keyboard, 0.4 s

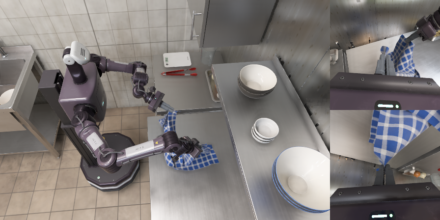R 161 1111 559, 50 78 37, -64 4 77, 3. L 19 1037 754, 87 34 -36, -41 9 -91, 2. Camera 2172, -1 81 59, 100 2 0

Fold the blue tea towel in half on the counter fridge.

R> a31 r60 s58 i3 e8 l11 z3 L> a2 r46 w28 k2 q1 l7 x1
